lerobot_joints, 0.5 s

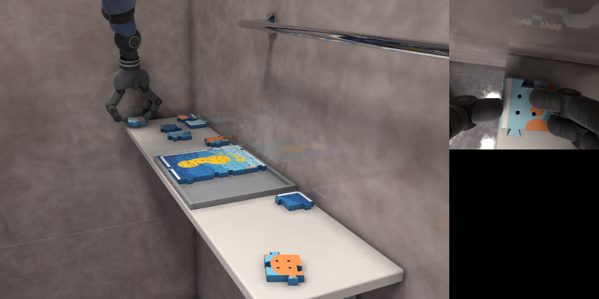R joints 115 -10 -124 97 -37 13 -164, 656 323 25, 6 22 -97, 100 6 7, 35, tips 0 -33 159, 15 14 158, -15 35 161. Torso joints 579. Base. Camera 393 -1073 403, 36 87 -33, 92 -38 0
{"j1.pos": 115.4, "j2.pos": -9.9, "j3.pos": -124.4, "j4.pos": 96.9, "j5.pos": -37.3, "j6.pos": 13.2, "j7.pos": -164.1, "grip.pos": 23, "thumb_x.pos": 0.0, "thumb_y.pos": -33.0, "thumb_z.pos": 159.2, "index_x.pos": 15.2, "index_y.pos": 14.0, "index_z.pos": 157.6, "middle_x.pos": -15.2, "middle_y.pos": 35.2, "middle_z.pos": 161.0, "t1.pos": 579.1, "forward.pos": 0.0, "left.pos": 0.0, "turn_left.pos": 0.0}

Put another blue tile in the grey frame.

{"j1.pos": 116.3, "j2.pos": -9.5, "j3.pos": -123.8, "j4.pos": 97.3, "j5.pos": -37.6, "j6.pos": 13.9, "j7.pos": -164.0, "grip.pos": 12, "thumb_x.pos": 0.0, "thumb_y.pos": -21.5, "thumb_z.pos": 154.4, "index_x.pos": 15.2, "index_y.pos": 10.5, "index_z.pos": 156.2, "middle_x.pos": -15.2, "middle_y.pos": 21.5, "middle_z.pos": 156.4, "t1.pos": 579.1, "forward.pos": 0.0, "left.pos": 0.0, "turn_left.pos": 0.0}
